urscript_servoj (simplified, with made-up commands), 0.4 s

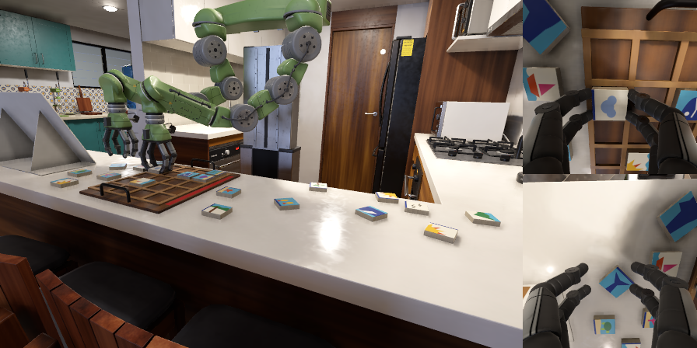R joints 30 -31 85 56 124 143 4, 404 -384 1013, 0 1 -100, 0 100 1, 60, tips 18 -38 147, 18 38 147, -18 38 146, -18 -38 146. L joints -47 25 18 69 120 148 77, 425 -177 987, -1 1 -100, 0 100 1, 47, tips 19 31 147, 18 -32 146, -18 -32 146, -18 31 146. Torso joints 821. Base. Camera 1122 546 1225, -87 -42 -26, -44 90 2
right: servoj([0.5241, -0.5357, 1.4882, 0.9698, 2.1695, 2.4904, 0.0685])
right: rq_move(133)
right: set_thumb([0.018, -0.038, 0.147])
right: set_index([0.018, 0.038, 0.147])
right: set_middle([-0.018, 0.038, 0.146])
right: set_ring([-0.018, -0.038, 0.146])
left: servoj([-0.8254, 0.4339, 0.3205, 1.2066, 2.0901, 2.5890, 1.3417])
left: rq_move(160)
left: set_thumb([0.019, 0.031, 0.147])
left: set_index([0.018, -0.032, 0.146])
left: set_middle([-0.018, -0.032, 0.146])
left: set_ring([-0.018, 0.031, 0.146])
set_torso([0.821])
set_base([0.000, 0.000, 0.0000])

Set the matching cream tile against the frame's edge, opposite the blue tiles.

right: servoj([0.5243, -0.5347, 1.4879, 0.9690, 2.1696, 2.4904, 0.0683])
right: rq_move(132)
right: set_middle([-0.018, 0.038, 0.147])
right: set_ring([-0.018, -0.038, 0.147])
left: servoj([-0.8252, 0.4349, 0.3186, 1.2065, 2.0922, 2.5859, 1.3441])
left: rq_move(155)
left: set_thumb([0.019, 0.032, 0.147])
left: set_index([0.018, -0.033, 0.146])
left: set_middle([-0.018, -0.033, 0.146])
left: set_ring([-0.018, 0.032, 0.146])
set_base([0.000, 0.000, 0.0001])
